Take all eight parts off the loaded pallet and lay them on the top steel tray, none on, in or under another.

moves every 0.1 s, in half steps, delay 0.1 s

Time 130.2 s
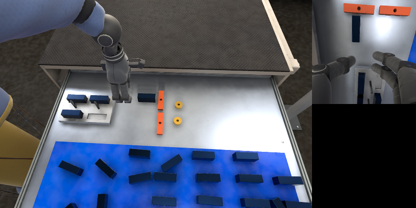C559 R470637347501600500492500400036t500470677i515529678m485528678e422503258

R385502474
R388500475e486484460
R388500475e485484462
R388502475e487490466
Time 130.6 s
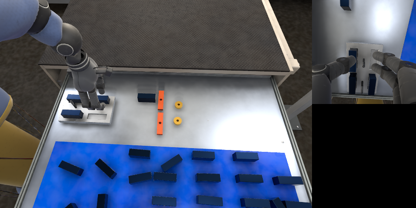C559 R445638340502600500492500400036t500470677i515529678m485528678e418499247

R391502476e488492468
R407500480e490494476
R429500486e494496482
R459502494
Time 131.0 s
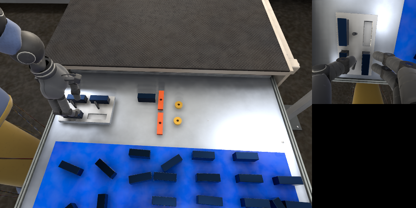C559 R426638335502600500492500400036t500470677i515529678m485528678e415496241

hold
hold
hold
R497530502i500499500
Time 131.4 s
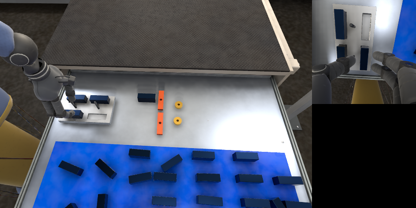C559 R421638334501600500492500400036t500470677i515529678m485528678e415496240

R497560502499500503500t500504499i500497499m500497499
R499568503t500501500i500499500m500499500
R499554503t500505499i500496499m500496499e526534513
R497532502t500502500i500497500m500498500
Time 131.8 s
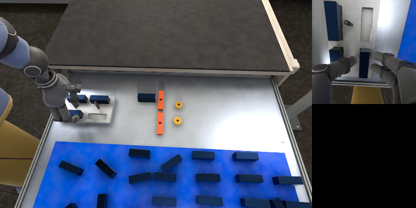C559 R421648334499600500492500400033t500472676i515527678m485527678e420503242

R497510502t500504500i500496500m500491500
Rt500503501i500496501m500497501
R498498501t500503500i500496500m500496500
Rt500504500i500495500m500502500
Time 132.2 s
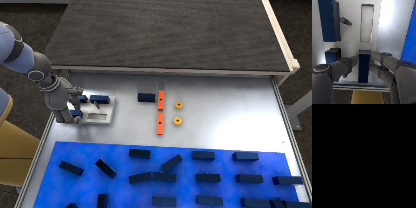C559 R421653334499600500492500400024t500476676i515523678m485522678e422505244

Rt500504499i500496499m500496499
Rt500515494i500488496m500487496
Rt500525488i500480491m500479492
R499486503t500527486i500478490m500478491
R499464503t500527488i500478491
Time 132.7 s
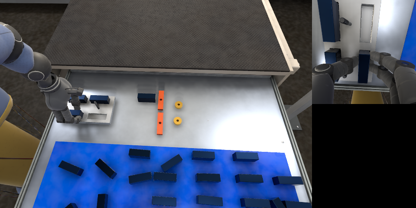C559 R421653334499600500492500400018t500479676i515520678m485520678e422505244

R506442503m500478491
R522430501t500527487i500477491
R550438499e475470480
R586462496e489488490
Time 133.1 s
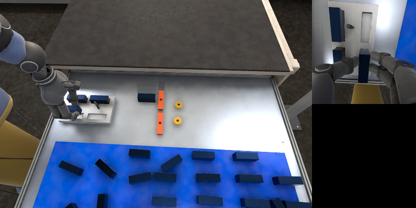C559 R423642334499600500492500400018t500480675i515520678m485520678e417499240

R611486496500500500500e506508499
R619502493t500526488i500478491e515520505
R617510494e519524512
R613514494
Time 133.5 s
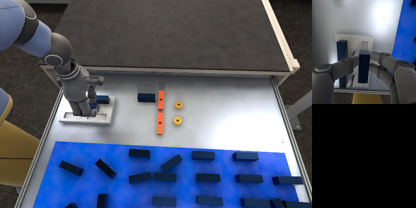C559 R445638332499600500492500400018t500480675i515520678m485520678e417499240

R604514495
R589514494
R559510498
R523504500
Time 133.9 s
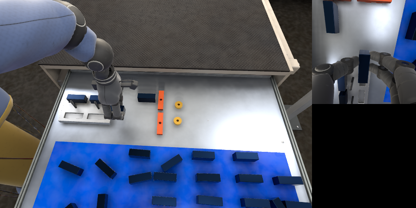C559 R466641331498600500492500400018t500480675i515520678m485520678e422505243

hold
hold
R499496503499500498500
R499512503
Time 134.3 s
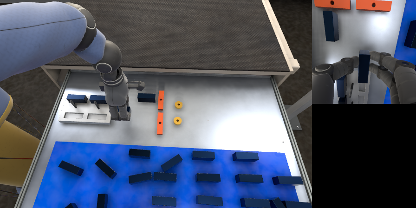C559 R471643331499600500492500400018t500480675i515520678m485520678e422506244

R499536503
R499550503
R498548501e520530507
R497536502e515522505
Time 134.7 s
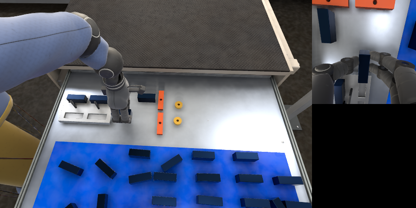C559 R471649331499600500492500400018t500480675i515520678m485520678e425510245

R495524503e512520505
R497516502t500513495i500489496m500489496e508514502
Rt500501500i500499500m500499500
Rt500499500i500501500m500501500
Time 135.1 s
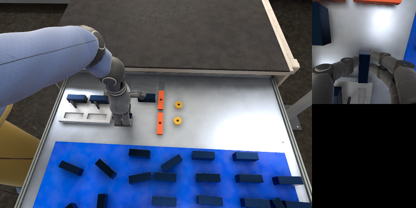C559 R471656331499600500492500400018t500480675i515520678m485520677e427513246

Rt500498500i500503500m500503500
Rt500497500i500503500m500504500
Rm500503500
Rt500499499
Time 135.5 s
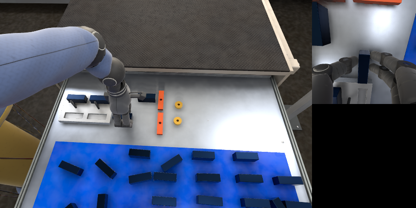C559 R471656330499600500492500400025t500476676i515523678m485524678e427513246

Rt500499500i500502500m500501500
Rt500498500m500501500
Rt500498501m500501500
Ri500501500
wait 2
R499472503500508500500
R498448504500520500500t500497500i500503500m500503500
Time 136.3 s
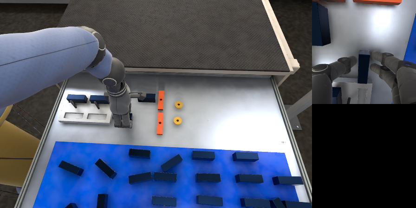C559 R471656330499600500492500400030t500473676i515526678m485526678e427513246

R496444505500548500500
R492454507500576500500
R487462510498588501500e504512484
R480464517498590501500e505510493
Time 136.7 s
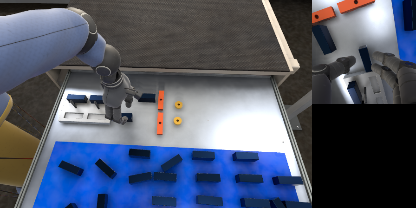C559 R470645331500600500451500413036t500470677i515528678m485528678e426511242

R475468524500590500500e506514494
R469476527500588500500e510520497
R465484527499590503500e514526501
R465488527499590503500e515526503
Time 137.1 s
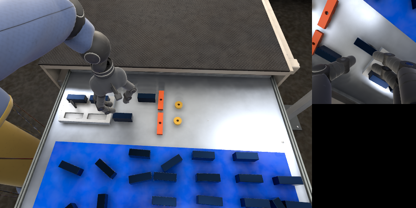C559 R465639336500600500407500463036t500470677i515529678m485528678e427513240

R466494529500588500500e516528504
R466496529500586500500e517530506
R463498528499584503500e517530509
R465500527499586503500e516530512
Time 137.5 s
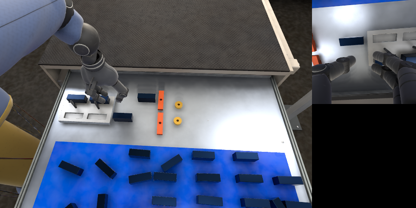C559 R458638341500600500404500529036t500470677i515529678m485528678e430519240

R468502528500586500500e516532512
R469500527500588500500e516530512
R470500524501590502500e516530512
R473500521498590501500
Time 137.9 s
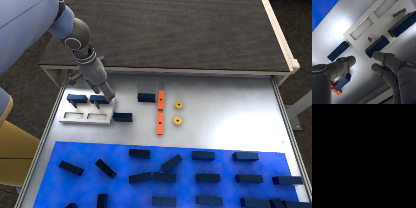C559 R452638346500600500435500576036t500470677i515529678m485528678e433524243

R478498518498588501500
R483500515501584502500e501502509
R488500512500560500500e492478510
R492496507500524500500e492482507
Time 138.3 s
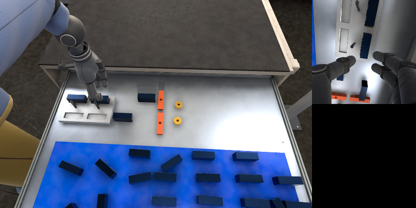C559 R447638350499600500497500600036t500470677i515529678m485528678e435528245

R497498502500506500500
hold
Rt500501500i500499500
R498518501t500502500i500498500m500499500e499496503
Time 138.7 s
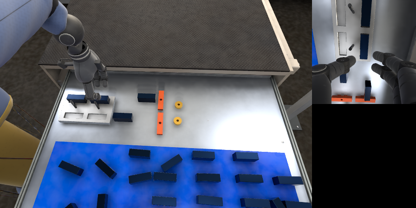C559 R447638350500600500508500600036t500470677i515529678m485528678e433525246

R497548499t500506498i500495499m500495499e499494510
R496564498t500503499i500498499m500498499e507512508
R497560499t500500501i500499500m500500501e514532501
R500540500t500502502i500496501m500497501e513530499
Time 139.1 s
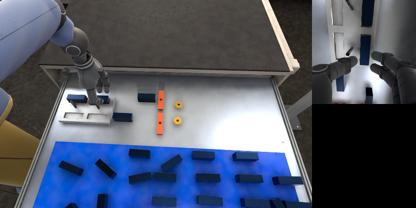C559 R446649350499600499508501600029t500474675i515525677m485526677e434525248

R498518501t500503501i500497501m500495501e506516499
R497502502t500505500i500495500
Rt500506500i500501500m500494500
Rt500504498i500496498m500496498
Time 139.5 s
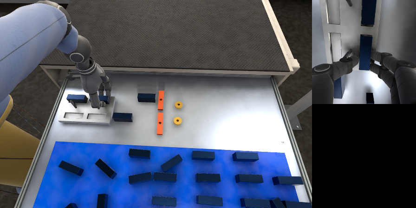C559 R446653350500600500508500600024t500477677i515523678m485523679e435529249

Rt500512495i500489496m500490496
Rt500520491i500482494m500483493
R499484503t500523489i500481493m500481492
R499462503t500525488i500480493m500479492
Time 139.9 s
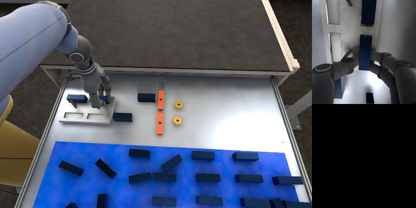C559 R446653350500600500508500600018t500480676i515521677m485521678e435529249

R506442499t500526488i500479492m500478492
R521430492
R552438486t500525488e484468484
R582466478e491484489
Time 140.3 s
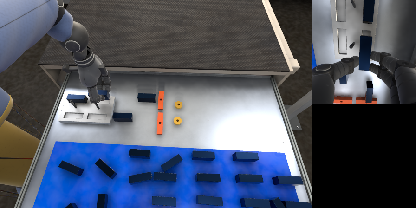C559 R450640348500600500508500600018t500481676i515521677m485521678e432523246

R604488472e500500496
R610502470e504510500
R608508471t500524489i500480493m500480492e508516507
R606514471e512520512
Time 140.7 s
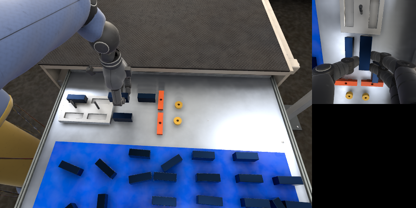C559 R473639342499600500508500600018t500480676i515521678m485521678e432521245

R596514474e512520516
R582514478e510520517
R552510486t500523489i500481492
R520504495
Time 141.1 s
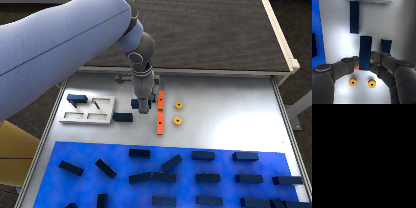C559 R491642337498600500508500600018t500480676i515521678m485521678e434525248

hold
hold
R497496502499498498500
hold
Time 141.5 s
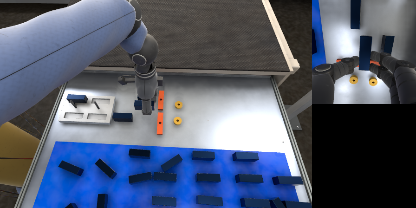C559 R494643336499600500508500600018t500480676i515521678m485521678e434526249

R498514501500500500500
R497538502
R498550501
R499546503
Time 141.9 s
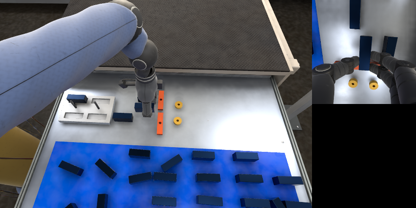C559 R494647336499600500507500600018t500480676i515521678m485521678e435528249

R498536504
R497524502t500521491i500482493m500482493e506516503
R497514502t500511496i500491497m500491497
Rt500499500i500500501m500500501
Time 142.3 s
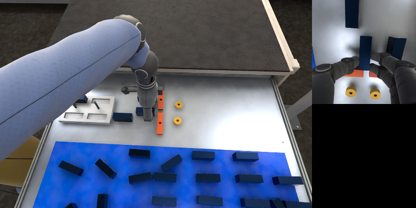C559 R494656336500600500507500600018t500480676i515521678m485521678e437533249

Rt500499500i500502500m500502500
Rt500498500i500503500m500503500
Rt500497499i500504499m500504499
hold
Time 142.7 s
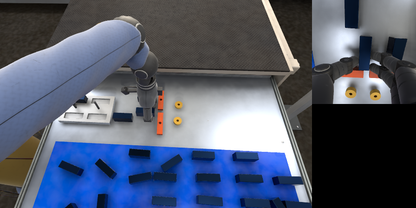C559 R494656336500600500507500600024t500477676i515523678m485523678e437534249

Rt500498500i500502500
Rt500498501
Rt500498501
hold
Rt500499500
hold
Rt500499500
R498480501
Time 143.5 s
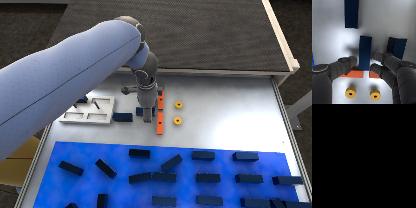C559 R494656336500600500507500600030t500473676i515526678m485526678e437534249

R498452501t500498500i500502500m500501500
R484428505t500497500i500503500m500503500
R461416509e479450492
R433430516e479454487
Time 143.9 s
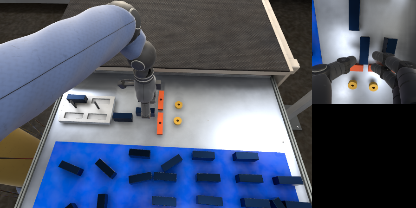C559 R493648336500600500507500600033t500471676i515527678m485527678e435529248

R410458520e484470484
R397484526e491488484
R392496526e496496486
R391500527e498500489
